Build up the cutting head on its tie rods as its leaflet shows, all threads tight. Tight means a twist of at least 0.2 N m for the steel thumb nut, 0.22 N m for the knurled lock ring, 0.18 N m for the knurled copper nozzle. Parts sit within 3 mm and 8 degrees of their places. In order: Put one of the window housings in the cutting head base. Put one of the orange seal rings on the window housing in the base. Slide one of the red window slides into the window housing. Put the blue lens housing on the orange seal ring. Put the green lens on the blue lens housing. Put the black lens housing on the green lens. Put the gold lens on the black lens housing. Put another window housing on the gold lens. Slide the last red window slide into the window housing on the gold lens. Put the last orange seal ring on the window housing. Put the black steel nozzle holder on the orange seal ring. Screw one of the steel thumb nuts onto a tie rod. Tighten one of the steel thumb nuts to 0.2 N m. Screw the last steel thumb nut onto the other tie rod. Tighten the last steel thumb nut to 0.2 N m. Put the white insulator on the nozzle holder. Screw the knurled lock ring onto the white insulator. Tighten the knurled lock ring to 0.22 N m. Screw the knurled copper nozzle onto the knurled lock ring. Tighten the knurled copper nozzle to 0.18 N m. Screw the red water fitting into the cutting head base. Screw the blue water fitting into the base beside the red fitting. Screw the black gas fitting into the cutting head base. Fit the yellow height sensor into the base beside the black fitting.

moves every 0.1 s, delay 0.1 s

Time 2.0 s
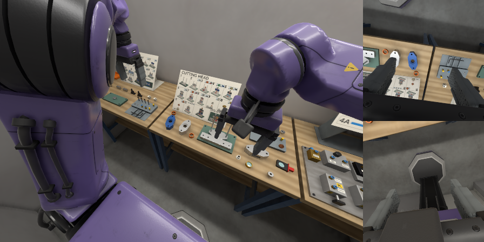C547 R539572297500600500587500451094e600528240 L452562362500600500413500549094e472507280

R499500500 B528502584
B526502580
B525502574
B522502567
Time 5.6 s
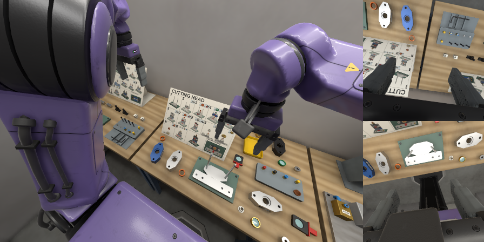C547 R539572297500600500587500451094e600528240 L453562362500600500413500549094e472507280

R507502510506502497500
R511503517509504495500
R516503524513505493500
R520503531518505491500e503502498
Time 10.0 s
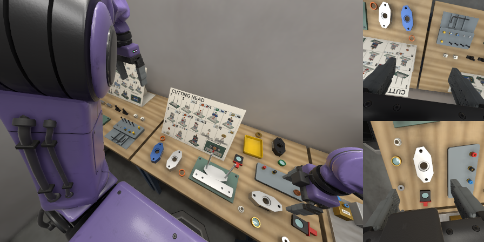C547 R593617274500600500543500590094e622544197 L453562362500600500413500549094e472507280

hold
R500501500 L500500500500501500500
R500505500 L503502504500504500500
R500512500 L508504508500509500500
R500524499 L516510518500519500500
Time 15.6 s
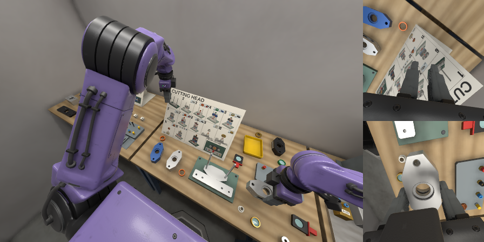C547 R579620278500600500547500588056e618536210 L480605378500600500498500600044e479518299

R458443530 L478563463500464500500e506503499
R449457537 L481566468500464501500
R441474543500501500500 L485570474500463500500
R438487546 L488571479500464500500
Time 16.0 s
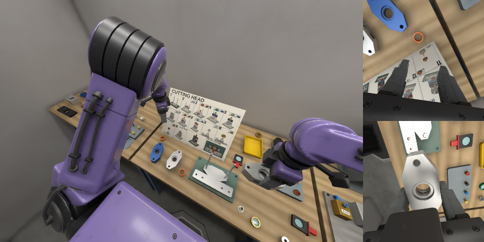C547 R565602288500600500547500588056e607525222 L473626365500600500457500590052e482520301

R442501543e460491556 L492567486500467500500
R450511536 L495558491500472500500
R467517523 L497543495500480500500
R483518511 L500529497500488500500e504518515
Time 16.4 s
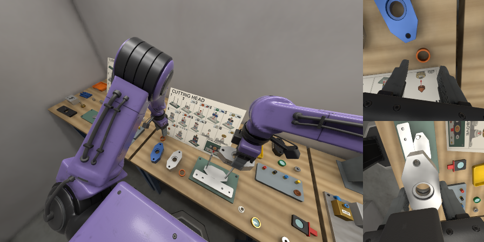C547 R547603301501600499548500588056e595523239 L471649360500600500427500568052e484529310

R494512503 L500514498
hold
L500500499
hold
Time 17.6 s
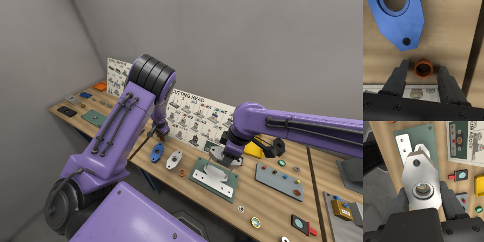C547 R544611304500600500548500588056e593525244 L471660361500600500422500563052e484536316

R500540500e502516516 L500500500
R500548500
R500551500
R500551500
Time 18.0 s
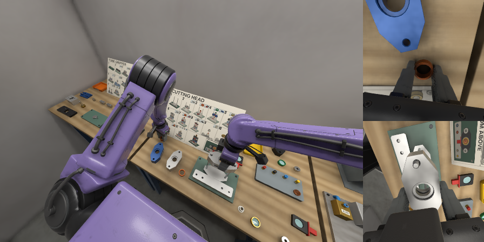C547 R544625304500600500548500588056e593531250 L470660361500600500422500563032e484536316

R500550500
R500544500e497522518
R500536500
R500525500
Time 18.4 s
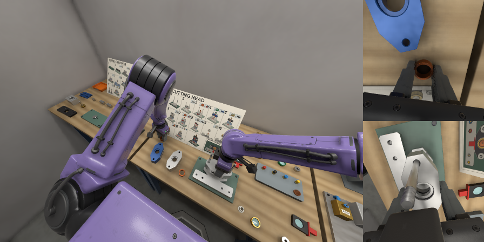C547 R544642304500600500548500588056e592538256 L470660361500600500422500563032e484536316

R500516500
hold
R500502500
hold
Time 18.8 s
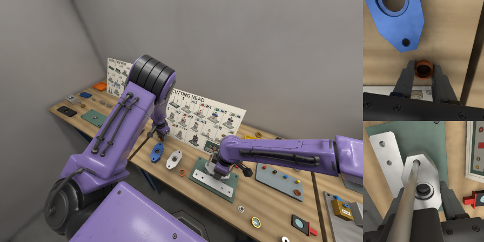C547 R544647304500600500548500588056e591540258 L470660361500600500422500563032e484535316

hold
R500501500500500501510
hold
hold
hold
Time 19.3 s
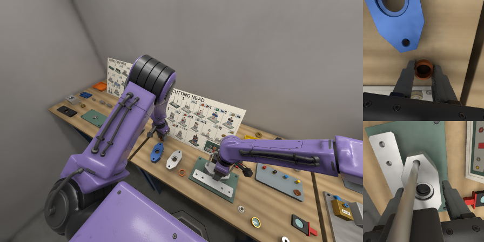C547 R544648304500600500548500588066e592540258 L470660361500600500422500563032e484535316

R500500500
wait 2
R500494500 L500493500
R500486501 L500484500
R501471504500501500500 L501467500
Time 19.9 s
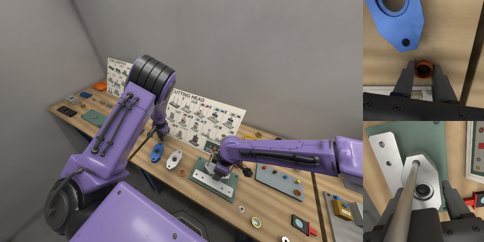C547 R544647304499600500548500588066e592539257 L470659361500600500422500563032e484534314

R503458509501502500500 L505454498e506474473
R508449522502507503500e510486483 L523451494500505500500e507471466
R515447534504512506500e515492483 L544458488500509500500e504472467
R532455539506516509500 L564471484500514500500e499477472
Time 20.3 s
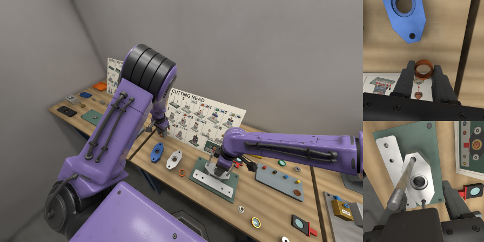C547 R546633308498600502552500586066e595535252 L475645360500600500424500565032e486525305

R550465535507517510500 L574480482499515500500e496482480
R565477525507515509500 L578484482499516500500e499489486
R572485516506514507500 L579485481499516500500e499494491
R575490509506513506500 L579485481500517499500e502498494
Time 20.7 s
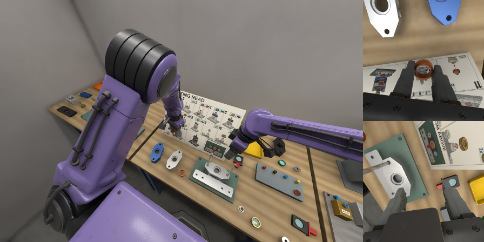C547 R562622319488599510567500575066e606537242 L498638354499600500436500577032e486521298

R576493506506514506500 L578486479500517499500e501501499
R576493505507514506500 L575485474500517499500e503501500
R575494505507514505500 L571485467500517499500e503501499
R569495504507513504500 L561484455500518499500e501497494
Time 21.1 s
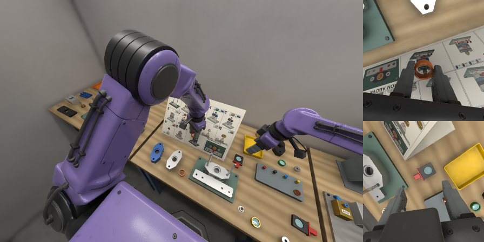C547 R587619321483597520578501563066e616542231 L524633346499600500453500588032e487521297

R560497503506511503500 L549483443500519499500e498493489
R543500502504508503500 L533483432500519500500e492486485
R528503502503505502500 L520485425499518500500e488483483
R513504501 L511492424499517500500e488486486
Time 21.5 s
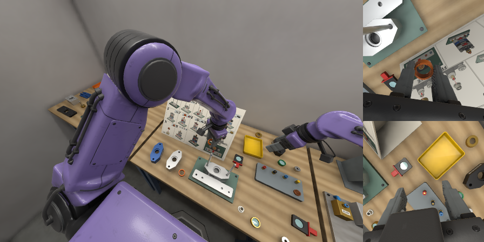C547 R607618323482594528585501553066e620546226 L540627327500600501473499596032e485517293

L506503429499515500500e494491489
L503523449499511500500e505504503
L501540472e516515511
L500543491
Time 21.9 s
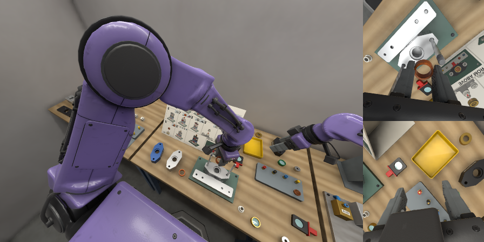C547 R609619323482594529585500552066e621547226 L543630306500600501489499599032e486517292

R500501502500501500500 L500534499
L500518501
hold
hold
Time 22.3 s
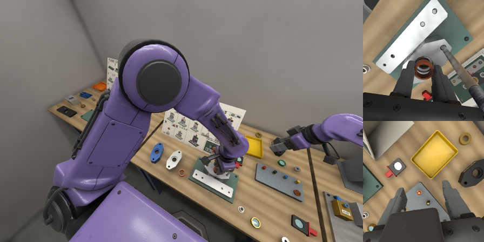C547 R609619323482594529586500551066e620547225 L543640304500600500489500599032e490521293

hold
R500500500
hold
L500503500
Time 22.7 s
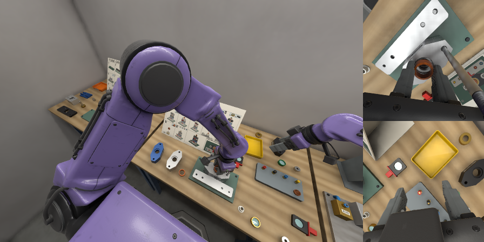C547 R609619323482594529586500551066e621547225 L543641304500600500489500599032e490521293

L500505501
L500507501
L500507501
L500507500
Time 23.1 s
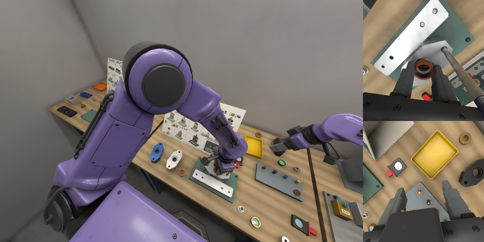C547 R609619323482594530586500551066e621547225 L543642305500600500489500599032e491522294

L500506500e502504505
L500504500
hold
hold
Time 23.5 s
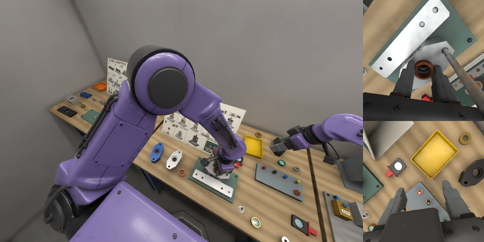C547 R609619323482594530586500551066e621547225 L543644305500600500490500599032e492523295

hold
L499501500500500500510
hold
hold
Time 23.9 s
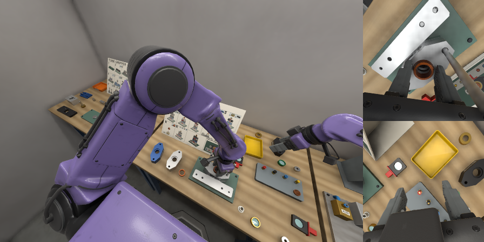C547 R609619323482594529586500551066e621547225 L543644305500600500489500599042e492523295

hold
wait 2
R496504499499504499500 L500494500
R490510498497509498500 L500487500500502500500
R479520496494518497500 L497474501500513500500
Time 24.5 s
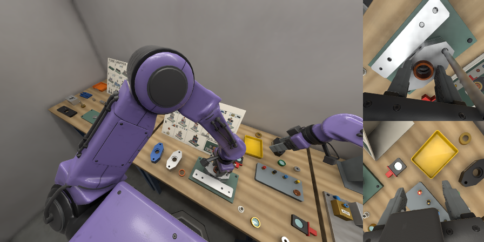C547 R608620323483594529587500549066e620546226 L543644305500600500490500599042e490523295

R469529494491527497500 L490465504500527500500
R458539491488537497500 L474463511500542500500
R451546489486544497476 L457469518500551500500
R446550487484547499500e449482555 L442484525500552500500
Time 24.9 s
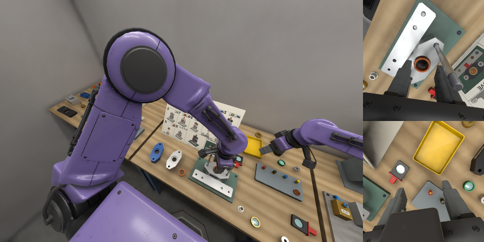C547 R598630321495597523598501519066e610538237 L538633307500600500522500598042e477517301

R445550487484548501500e449494555 L434497528500548500534
R449547488486543503500e456505548 L430509529500544501500
R457542489488537503500e465512540 L430514528500541501500
R472533492492524503500 L430518527500541501500
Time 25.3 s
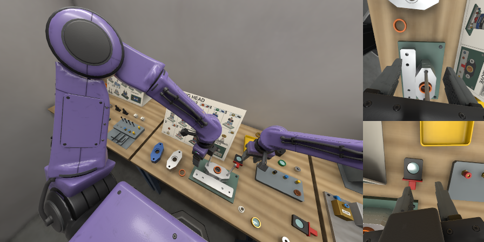C547 R580646316502600505594500466042e595537253 L517631316501600500571499571076e454518310

R485524495496514502500 L430520527500540501500
R494513498 L430520528500538501500e427528513
R498506500 L430521528501535501500
L430522528501534501500
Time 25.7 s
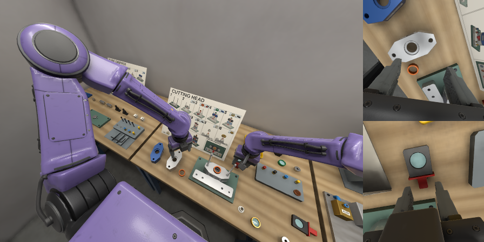C547 R575655315500600500587500450042e592540258 L494637325501600500595499532076e429526316

L432525527501535501500
L441526523500537501500e442537491
L453526518500537501500e456536493
L470524511500527501500e474527498
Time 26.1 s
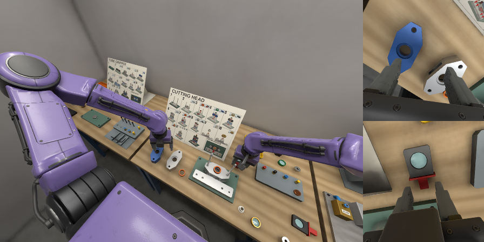C547 R575655315500600500587500450042e592540258 L472645334501600500600499491076e408539313

L483521506e489516502
L493514503e499508504
hold
hold
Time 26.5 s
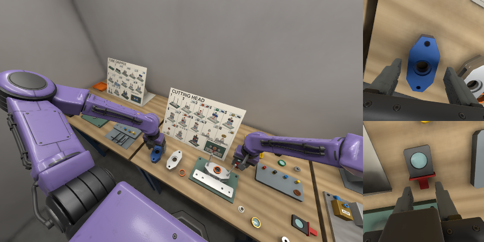C547 R575655315500600500587500450042e592541258 L466652336500600499596499473076e405543314

hold
hold
R501506500
R501512501
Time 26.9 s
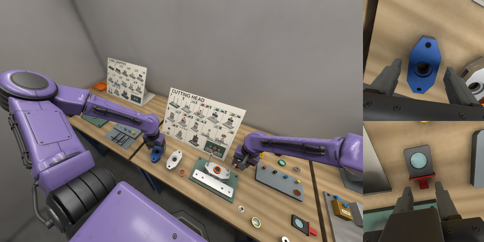C547 R575655315500600500587500450042e592541258 L466652336500600500596500473076e406543314

R501517501
R501517501
R501513500
hold
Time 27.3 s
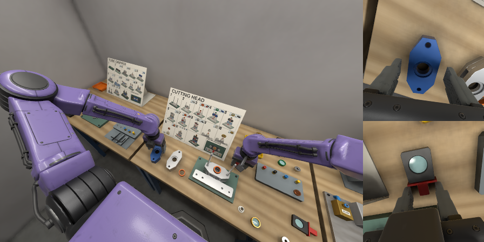C547 R575660315500600500587500450042e592544260 L466652336500600500596500473076e406543314

hold
R499500500500499500460
R499500500500499500460
R499500500500500500473
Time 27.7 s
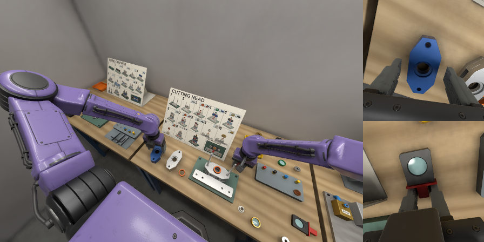C547 R575661315500600500587500451017e592544261 L466652336500600500596500473076e406543314

hold
hold
hold
R500493500
R500485500
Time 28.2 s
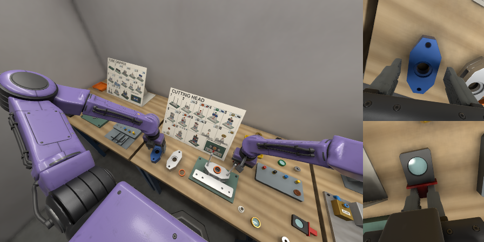C547 R575661315500600500587500451017e591544260 L466652336500600500596500473076e406543314

R500468500
R500453499e504474481
R499438498e504466474
R496428497e503464469
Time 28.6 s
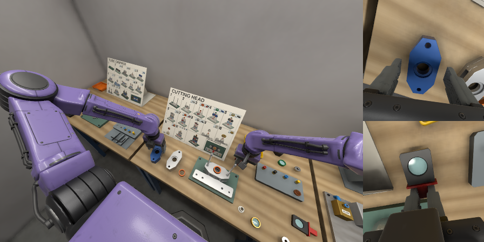C547 R575647315500600500587500451017e592536255 L466652336500600500596500473076e406543314

R491424493e498461466
R484424488e495462465
R475428481499499500500e490463464
R466434474e487465464
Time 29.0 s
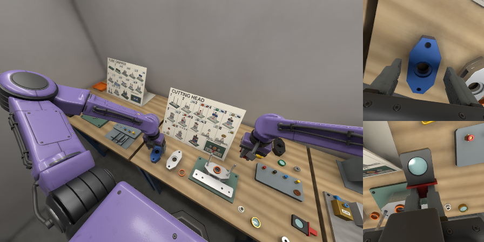C547 R570622312500600501587500451017e591523243 L466652336500600500596500473076e406543314

R456445466e483468465
R449457461e480471467
R442472456e477475471
R439485454e475479477
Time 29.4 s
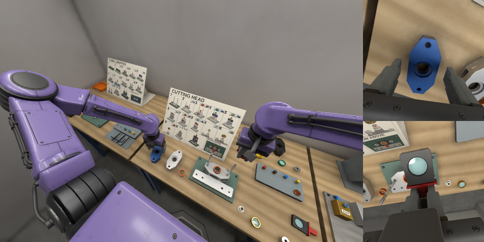C547 R555606300500600501587500451017e585513231 L466652336500600500596500473076e406543314

R440505454e474484487
R445524457e479492501
R456546465e482502519
R467561475e480509533 L500500500
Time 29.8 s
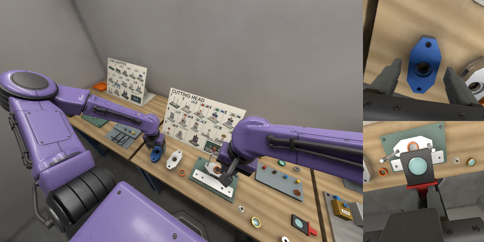C547 R536611286501600500587499451017e577509230 L466652337500600500596500473076e406543314

R480572485e474515543
R489576492e468520547
R495572496e467523546
R498564498e468524541
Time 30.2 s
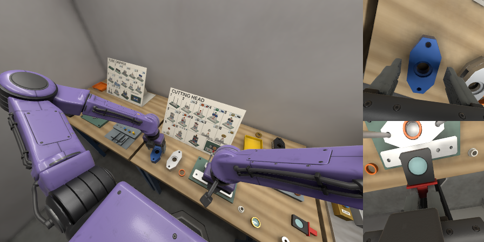C547 R531636282500600499587499451017e567515245 L466652336500600500596500473076e405543314

R499548499e474521531
R500534499e481516520
R500518499e490509510
hold
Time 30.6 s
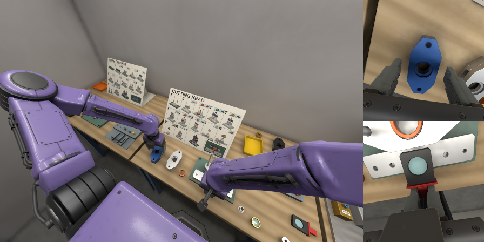C547 R530649282500600500587500451017e560521253 L466652336500600500596500473076e405543314

hold
hold
R502500502500499500500 L501506500
R503501505501499499500 L501512501
R504501508 L500517501
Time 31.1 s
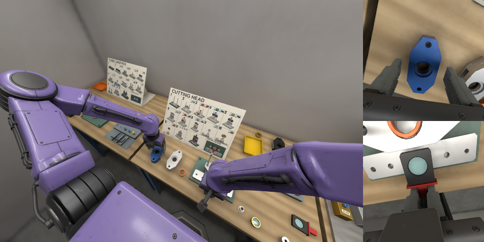C547 R531650282500600500588500452017e560521254 L466653336500600500596500473076e406544315

R505501510 L500517500
R508500515 L500512500
R511500520 L500506500501500500468
R513500523 L500502500
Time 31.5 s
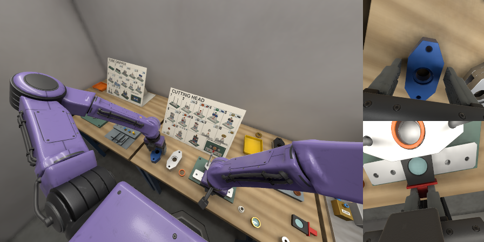C547 R533650286501600501588500452017e562522255 L466658336500600500596500473075e408546317

R513500523
R511500519 L500500500500500500500
R508500513
R504500507
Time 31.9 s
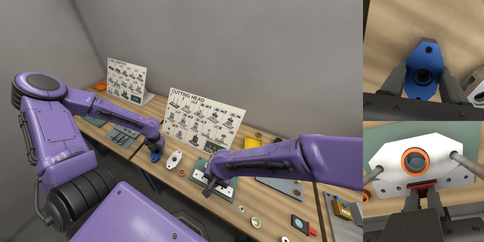C547 R537650293500600501588500452017e566525257 L466658336500600500596500473056e408546317

hold
hold
hold
R501500501500500500513
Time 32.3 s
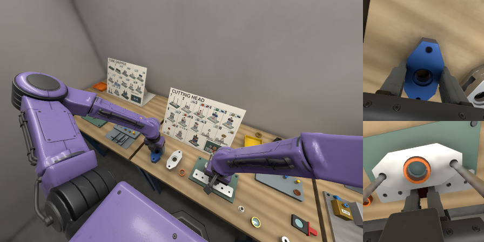C547 R537650294500600500588500452017e566525257 L466658337500600500596500473056e408546317

hold
hold
R500500500
hold
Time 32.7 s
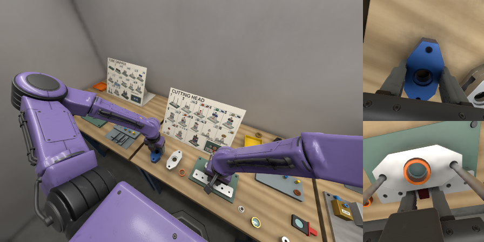C547 R537650294500600500588500452030e566525257 L466658337500600500596500473056e408546317

hold
R500494500 L500493500500499500500
R501486499 L501484500500496500500e495493492
R506471497 L504466498500490500500e495481485
R514459492500499500500e526479471 L509450495500482500500e499471480
R530453484e538475458 L520437491500475501500e508459477
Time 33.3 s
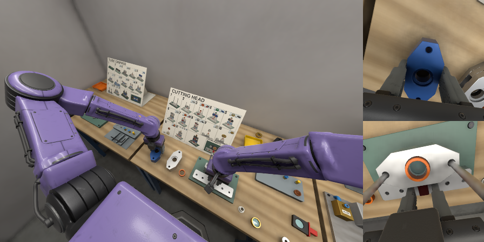C547 R538644293501600500588500452030e570521251 L467652336500600500598500480056e406541313

R544455475500498500500e546477448 L531431487500471501500
R558462471500497500500 L544433482500470501500
R565470472499496500522 L552438478500471500500
R571481481499496500500 L559447475500472500500
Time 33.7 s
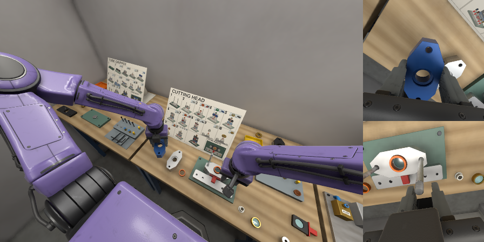C547 R553629287500600501589500454031e586514233 L477630332500600501599500512056e414526306

R574492493499496500500e545511461 L564454473499474499500
R575504508e541520480 L568460472499475499500
R573514520499497499500e536526497 L571464471499477499500
R571521530499497499500 L573467470500478500500
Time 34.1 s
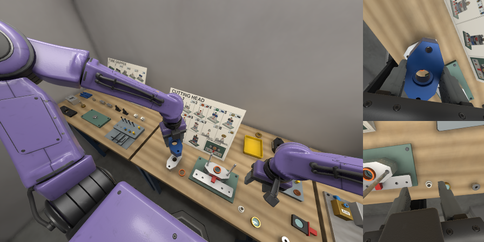C547 R577627285499600501591501458052e600519224 L498614324500600500591500542056e433513302

R568525535499497499500 L574470469500479500500
R566526538500497499500 L574473468500478499500
R565527538500497499500e521538524 L574478468499476499500
R565527538501497499500e519541524 L568490470499472499500
